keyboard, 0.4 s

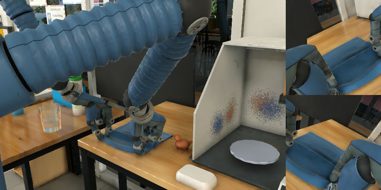R -20 560 1036, -14 98 11, 50 -3 87, 0, tips 27 57 196, 30 91 198, 11 71 104, -19 68 92. L -191 559 1169, 14 98 -11, -71 3 -70, 0, tips 27 -54 197, 30 -89 199, 11 -71 106, -19 -67 95. Camera 585, -1 31 95, 100 3 0

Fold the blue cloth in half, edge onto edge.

R> thumb 1 -1 1 index 0 0 1 middle 0 0 4 ring 0 -1 5 L> thumb 0 1 0 middle 0 1 5 ring 0 1 4
